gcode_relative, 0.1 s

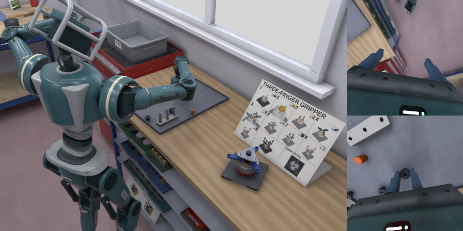R 584 -216 50, 0 0 -100, 83 -55 0, 26. L 331 248 287, 0 0 -100, -42 91 0, 110. Base. Camera -762 -862 1023, 71 37 -60, 45 -89 -1

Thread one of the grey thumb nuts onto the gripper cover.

T1 G91 G1 X0.4 Y-0.4 Z17.8 A0.0 B0.0 C0.0 S0.0
